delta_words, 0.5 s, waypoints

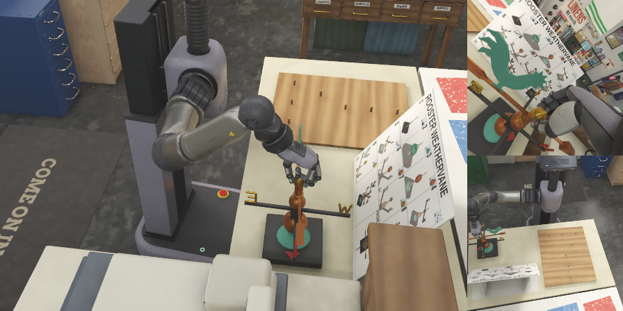R 138 779 773, 0 100 -1, 98 0 -20, 17, tips 12 23 104, 20 53 105, 5 52 105, -8 34 51. Base. Camera 1799, -1 67 74, 100 1 0

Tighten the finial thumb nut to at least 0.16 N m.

R right 0 cw 19 close 15t504522493i499489497m499490496r500501497 B500500500
